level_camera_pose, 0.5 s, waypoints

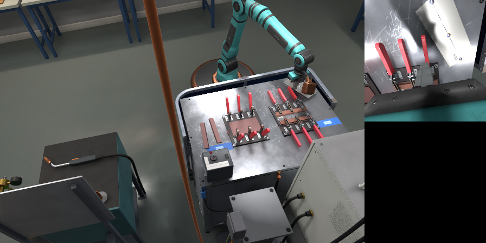R 591 1241 1238, 0 100 0, 97 0 25, 0. Base. Camera 1340, -7 77 63, 100 9 0
R648810559500600500597500525000 B500500500

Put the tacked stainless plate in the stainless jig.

R659812566500600501590500544065
